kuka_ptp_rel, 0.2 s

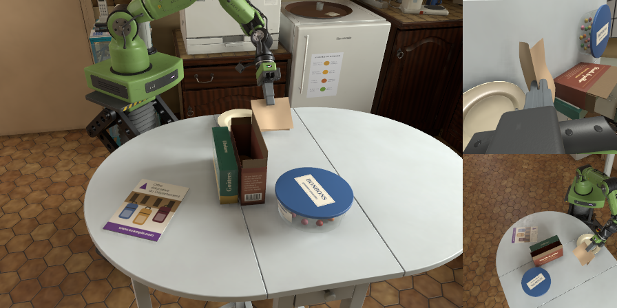R joints -39 62 0 83 47 22 -29, 520 146 118, 47 -48 -74, 52 -52 68, 2. Torso joints 199. Camera 1062 -866 690, -47 68 -57, 82 57 0

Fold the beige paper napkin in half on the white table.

PTP_REL {A1 0.56, A2 7.58, A3 -5.02, A4 -13.33, A5 -0.42, A6 3.06, A7 -5.09}
GRIP(0.6)
